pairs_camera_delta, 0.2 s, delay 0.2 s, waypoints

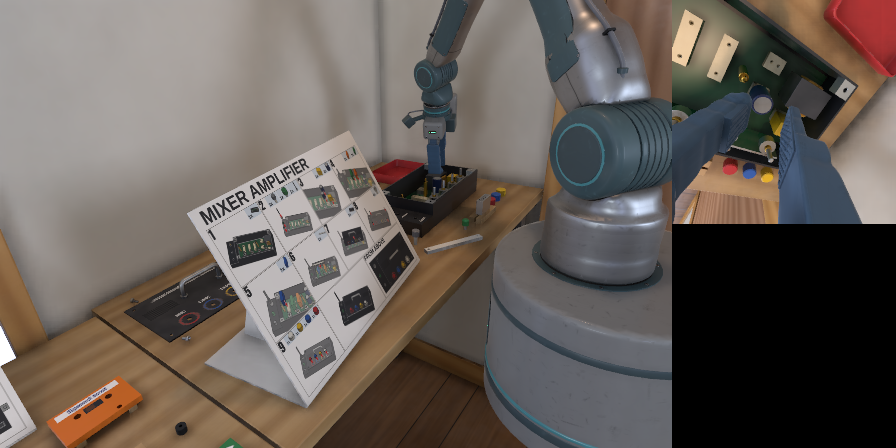R 272 -165 1195, 17 75 64, 34 -65 67, 32. Base. Camera 1282, -7 -90 -43

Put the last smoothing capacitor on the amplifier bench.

position x=+4 y=+20 z=+10 | base forward=+0 left=+0 turn_left=+0.0
